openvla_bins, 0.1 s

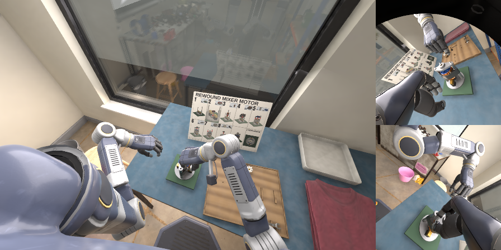R 5 188 610, 1 63 77, -98 -17 14, 0, tips 15 36 125, 16 57 126, 7 44 64, -10 42 57, -21 41 52. L -159 140 674, 20 59 78, -97 23 7, 19, tips 15 -30 125, 21 -64 125, 4 -65 126, -12 -65 122, -28 -67 109. Base. Camera 764, 0 -63 -77

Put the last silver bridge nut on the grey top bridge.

120 125 129 127 123 122 0 128 128 128 128 128 128 128 128 128 128 128 128 128 128 128 128 128 128 128 128 128 51 128 128 128 128 128 128 128 128 128 128 128 128 128 128 128 128 128 128
